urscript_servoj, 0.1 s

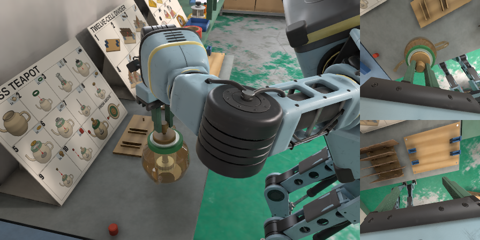R joints 6 128 32 111 124 -82 37, 434 -342 1073, 0 0 -100, 0 -100 0, 110. L joints 132 54 -97 115 -81 90 -157, 460 249 965, 0 0 -100, -60 -80 0, 24. Torso joints 387. Base. Camera 283 830 1409, 19 -79 -58, -97 -23 0
servoj([0.1088, 2.2330, 0.5562, 1.9444, 2.1650, -1.4230, 0.6394]) # right
rq_move(0) # right
servoj([2.3037, 0.9375, -1.6905, 2.0036, -1.4125, 1.5736, -2.7321]) # left
rq_move(200) # left
set_torso([0.387])
set_base([0.000, 0.000, 0.0000])

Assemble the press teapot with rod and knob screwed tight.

servoj([2.3036, 0.9380, -1.6900, 2.0050, -1.4134, 1.5736, -2.5392]) # left
rq_move(166) # left
set_base([0.000, 0.000, 0.0001])
